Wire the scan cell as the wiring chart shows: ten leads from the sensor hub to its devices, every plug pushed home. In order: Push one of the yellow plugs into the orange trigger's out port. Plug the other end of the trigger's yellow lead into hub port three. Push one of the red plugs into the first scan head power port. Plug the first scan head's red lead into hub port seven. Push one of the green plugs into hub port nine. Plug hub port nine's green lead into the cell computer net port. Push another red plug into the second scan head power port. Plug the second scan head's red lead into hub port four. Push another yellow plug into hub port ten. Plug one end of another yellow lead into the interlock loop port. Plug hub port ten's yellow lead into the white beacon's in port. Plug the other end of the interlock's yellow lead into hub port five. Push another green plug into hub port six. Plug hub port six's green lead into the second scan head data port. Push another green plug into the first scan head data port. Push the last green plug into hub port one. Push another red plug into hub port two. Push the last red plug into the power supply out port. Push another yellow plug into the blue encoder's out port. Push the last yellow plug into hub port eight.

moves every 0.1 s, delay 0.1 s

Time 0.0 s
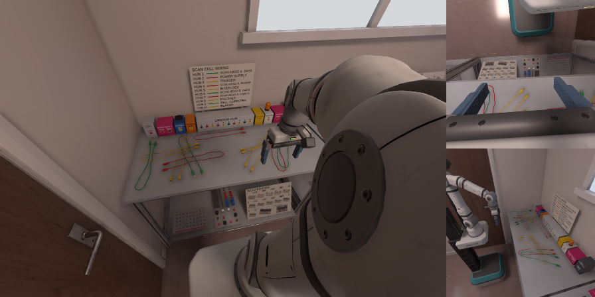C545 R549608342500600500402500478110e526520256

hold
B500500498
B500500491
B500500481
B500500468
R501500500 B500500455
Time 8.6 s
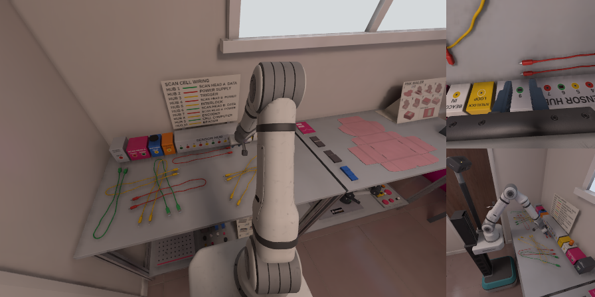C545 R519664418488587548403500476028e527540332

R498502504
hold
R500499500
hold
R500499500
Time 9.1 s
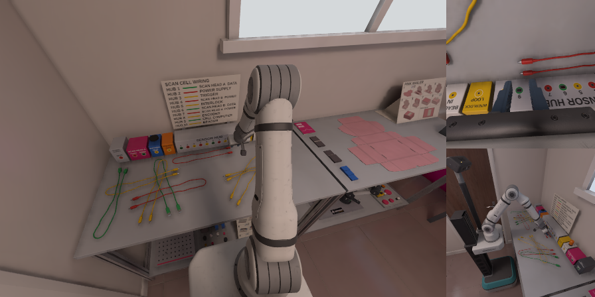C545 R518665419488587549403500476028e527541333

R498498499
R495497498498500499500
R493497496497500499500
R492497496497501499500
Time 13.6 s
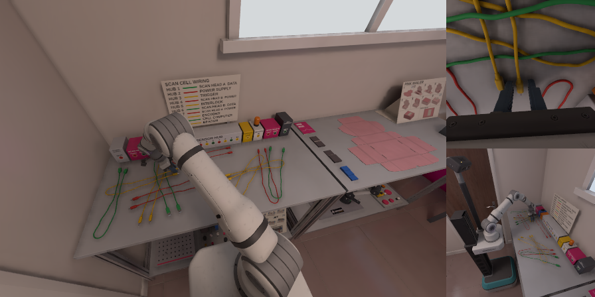C545 R433685390531594514458501591024e466571331

hold
hold
hold
hold
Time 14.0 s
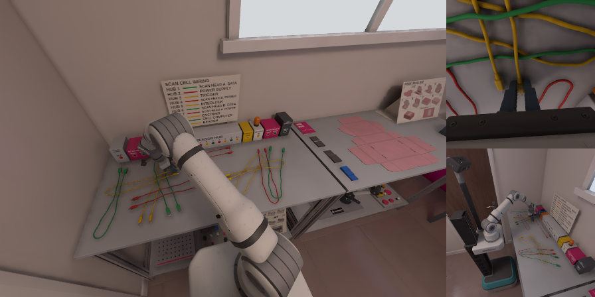C545 R433685390531594514458501591011e466571331

hold
R500489501500499500500
R499479502500496500500
R496474506501486500500
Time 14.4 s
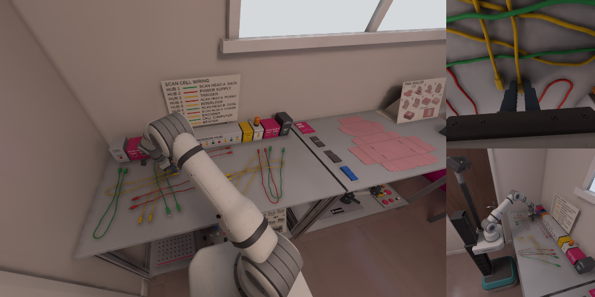C545 R433682390531594514457501590011e468568330

R494477509501475499500
R492482511501470498500
R492487512502470498500
R492491513502470498500
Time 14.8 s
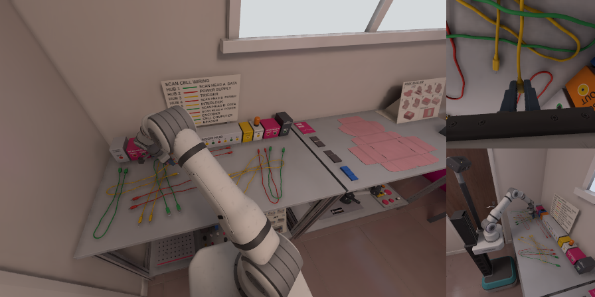C545 R430673395525593526427501569011e470562327

R492494513502469499500
R492497513503469499500
R493498513503469500500
R492500514502470500500
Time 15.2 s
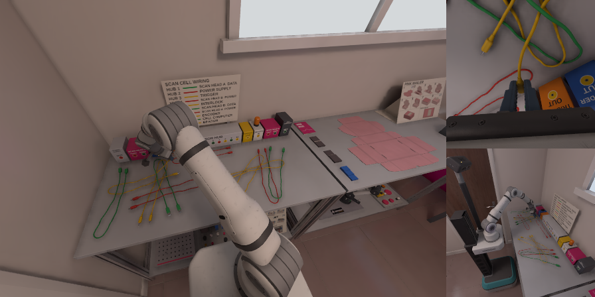C545 R427671400512592538404501529011e472559326

R492502514502470500500
R491506515502472500500
R492508515502476500500
R493511514501485500500
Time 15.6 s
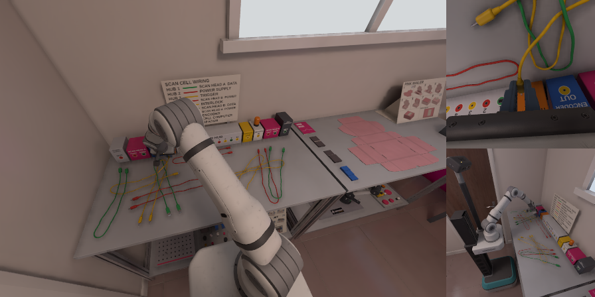C545 R423672407494590542401500486011e475560330

R495513511
R497509506
hold
hold
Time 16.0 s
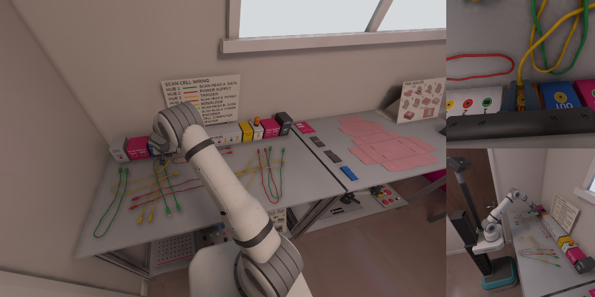C545 R421677410491590542403500478011e474563332

hold
R500499502501499501500
R499498505
R499499506500499501500
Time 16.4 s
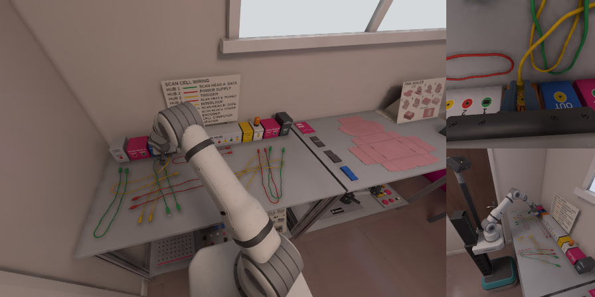C545 R421676411490590543403500477011e474563332

R498500506
R498500507
R498499508
R498499509
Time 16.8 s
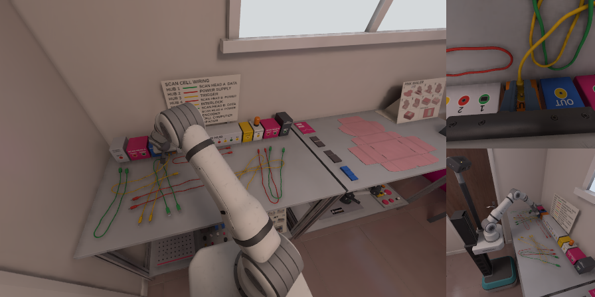C545 R420676414489590543403499476011e474565334

R498499510
R498499512
R498499511
R498499510
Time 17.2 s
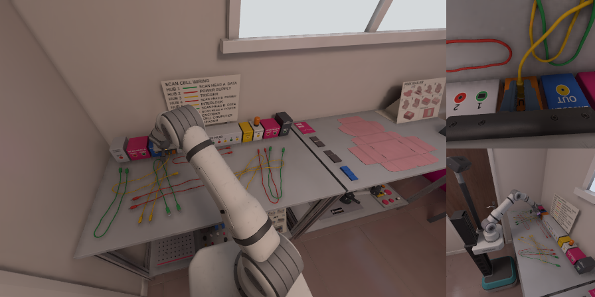C545 R420676417489590541403499476011e474568336

R498499508
R500499501
R501499496
hold
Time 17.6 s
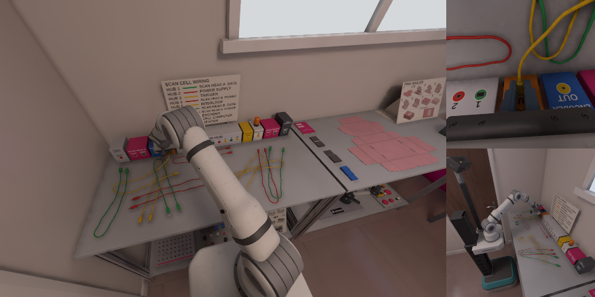C545 R420676417489590542403499476011e474567335

hold
R500499500
R500499503
R499499506
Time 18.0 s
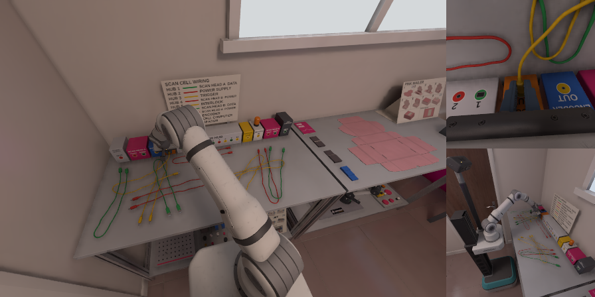C545 R419676418489590543403499476011e474568336

R498499508
hold
hold
R499499504
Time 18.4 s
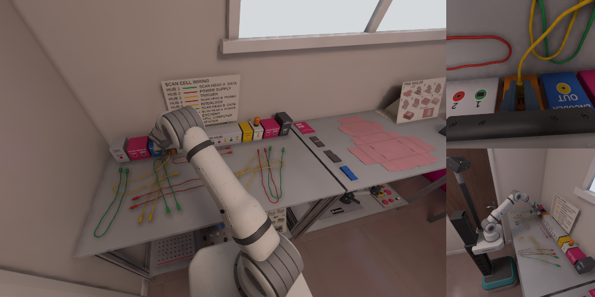C545 R419676418490590541403500476011e473568337

R500499500
R501499499
hold
hold
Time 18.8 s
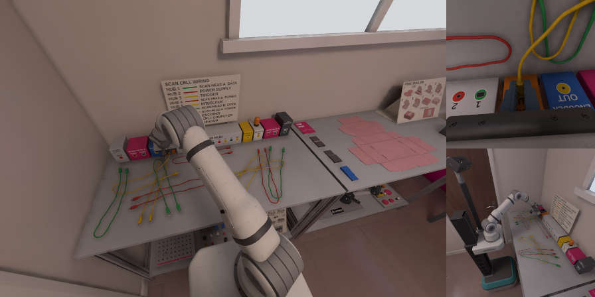C545 R420676417489590543403499476011e474567335

R500499499501500500517
hold
R500499499500500500500
hold
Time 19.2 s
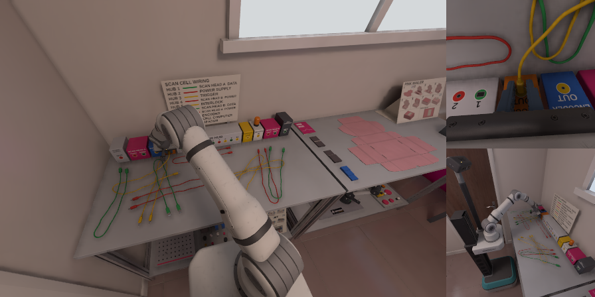C545 R419676417489590543403499476027e474567335

hold
hold
R501498499
R502489497
R503478493500502500500
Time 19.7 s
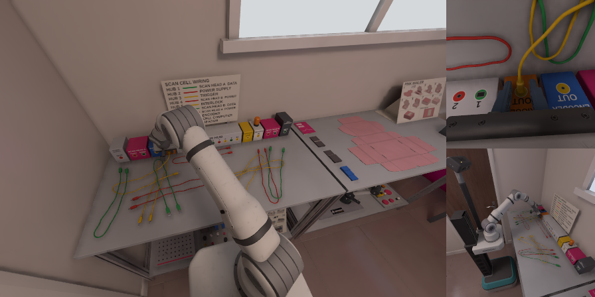C545 R420676417489590543403499476028e474566334

R506472484499512500500
R509473477498522500500
R510480473498528500500
R511487473497530500500
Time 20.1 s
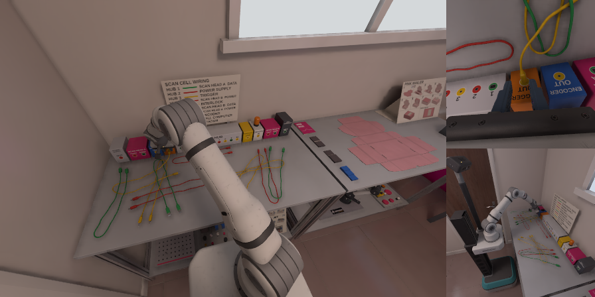C545 R422665410498590543400499498028e475557327

R511493473497531500500
R512497473497531500500
R511501473497531500500
R511503473498532501500
